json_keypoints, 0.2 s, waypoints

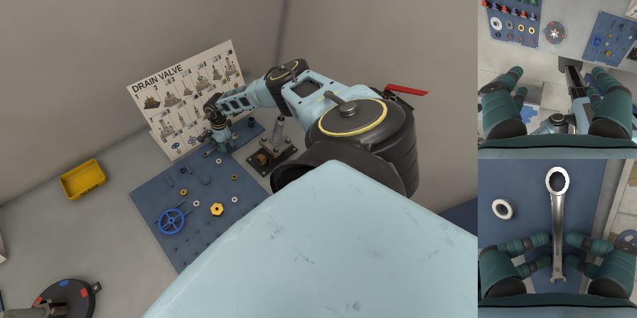R 470 -421 -6, 0 1 -100, 97 -23 0, 19, tips 19 -18 109, 19 18 109, -19 18 109, -19 -18 109. L 393 240 641, 0 0 -100, 0 -100 0, 100, tips 19 58 131, 19 -58 131, -19 -58 131, -19 58 131. Base. Head -52 58. Camera 96 -55 727, 32 -42 -85, -79 -61 0
{"right": {"points": [470.3, -421.9, 113.5, 451.0, -416.6, -6.4, 489.4, -425.6, -6.5], "thumb": [18.7, -17.7, 109.4], "index": [18.6, 18.0, 109.2], "middle": [-18.6, 18.0, 109.1], "ring": [-18.6, -17.6, 109.3]}, "left": {"points": [393.7, 239.8, 760.7, 393.6, 179.8, 640.7, 393.4, 299.8, 640.7], "thumb": [18.6, 58.0, 130.9], "index": [18.6, -58.2, 130.9], "middle": [-18.6, -58.2, 130.9], "ring": [-18.6, 58.0, 130.8]}, "base": [0.0, 0.0, 0.000], "head": [-0.910, 1.010]}

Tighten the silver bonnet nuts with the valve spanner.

{"right": {"points": [469.8, -422.3, 113.4, 458.1, -418.0, -6.6, 483.1, -423.8, -6.5], "thumb": [18.7, -9.4, 109.4], "index": [18.6, 10.2, 109.2], "middle": [-18.6, 10.1, 109.1], "ring": [-18.6, -9.8, 109.3]}, "left": {"points": [393.6, 239.3, 760.8, 393.4, 179.5, 640.8, 393.3, 299.1, 640.8], "thumb": [18.6, 58.2, 130.8], "index": [18.6, -57.8, 130.8], "middle": [-18.6, -57.8, 130.8], "ring": [-18.6, 57.6, 130.7]}, "base": [0.4, 0.0, 0.000], "head": [-0.900, 1.006]}
